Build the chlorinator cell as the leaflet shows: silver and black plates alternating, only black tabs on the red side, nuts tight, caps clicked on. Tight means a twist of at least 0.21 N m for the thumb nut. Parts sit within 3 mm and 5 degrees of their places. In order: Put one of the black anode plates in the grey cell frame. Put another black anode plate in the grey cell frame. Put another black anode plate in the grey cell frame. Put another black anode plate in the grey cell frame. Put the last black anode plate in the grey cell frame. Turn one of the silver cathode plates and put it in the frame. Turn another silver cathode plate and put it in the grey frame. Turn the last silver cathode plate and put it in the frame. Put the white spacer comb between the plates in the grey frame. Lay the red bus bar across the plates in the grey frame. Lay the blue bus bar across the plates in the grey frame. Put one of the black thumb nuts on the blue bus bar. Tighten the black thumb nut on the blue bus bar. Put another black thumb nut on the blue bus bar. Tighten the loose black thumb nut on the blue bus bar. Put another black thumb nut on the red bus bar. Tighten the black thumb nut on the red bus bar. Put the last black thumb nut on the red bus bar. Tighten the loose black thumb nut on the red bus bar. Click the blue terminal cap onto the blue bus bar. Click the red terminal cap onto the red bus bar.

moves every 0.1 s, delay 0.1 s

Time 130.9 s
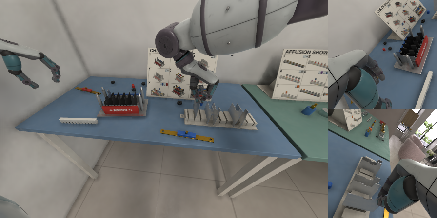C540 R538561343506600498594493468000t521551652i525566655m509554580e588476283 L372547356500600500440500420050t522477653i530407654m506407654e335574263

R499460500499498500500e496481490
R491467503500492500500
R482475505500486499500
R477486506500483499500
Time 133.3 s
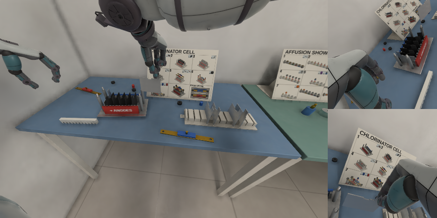C540 R490540359504600509548490587000t521551652i525566655m509556579e582478287 L372547356500600500440500420050t522477653i530407654m506407654e335575263

R479499507500480502500
R479499507500480502500
R479499507501481501500e503508503
R478500507501481501500
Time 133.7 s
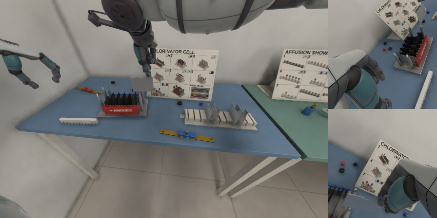C540 R481539363501600510522490597000t521551652i525566655m509556579e583482289 L372547356500600500440500420050t522477653i530407654m506407654e335575263

R477499507501481501500t507530486
R478500507500481502500
R478500508500481502500e500513505
R479500509500481502500
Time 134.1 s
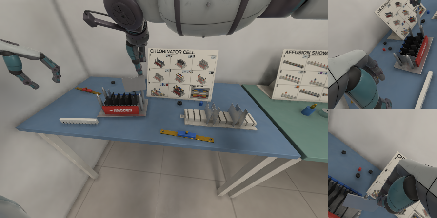C540 R472539365498599510495490599000t521551652i525565655m509556579e583486291 L372548356500600500440500420050t522477653i530407654m506407654e336575263

R478499508500481501500
R478498508501481501500
R478500508501481502500e495516508
R478500508500481502500
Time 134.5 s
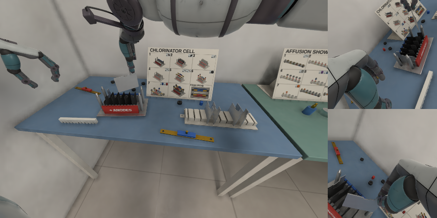C540 R462538368495599509469490594000t521551652i525565655m509556579e581491293 L372547356500600500440500420050t522477653i530407654m506407654e335574263

R478500509500481502500
R477499509500481502500
R478500509500481501500e486516510
R477500508500480501500e483508508
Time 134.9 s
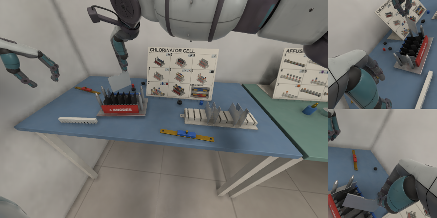C540 R453537372491599508445489582000t521551652i525565655m509556579e577498297 L372546355500600500440500420050t522477653i530407654m506407654e335574263

R477500508500481501500e481503507
R477500507500481501500e479504507
R477498508500481501500e476504507
R478502508499481501500e474508508
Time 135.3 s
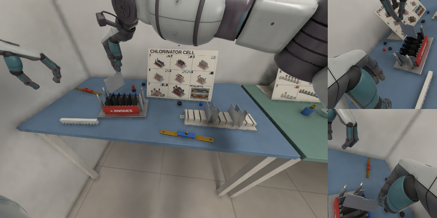C540 R444539375489599505424488564000t521551652i525565655m509556579e569502301 L372548356500600500440500420050t522477653i530407654m506407654e336575263

R478500508499481501500e471508507 Le499501501
R478500508500481501500e467508507
R479505508500483501500e466512507
R485506507500488501500 Le499499501
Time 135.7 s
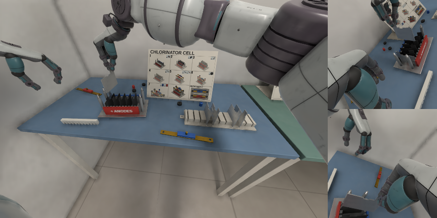C540 R435540379488599501410488541000t521551652i525565655m509556579e556506305 L372549356500600500440500420050t522477653i530407654m506407654e336576263

R493514503500493500500
R498511501
R500514499
R500509500
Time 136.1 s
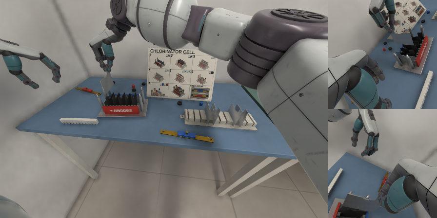C540 R430543380487599499405488529000t521551652i525565655m509556579e550509306 L372548356500600500440500420050t522477653i530407654m506407654e336575263

R500507500
hold
hold
hold
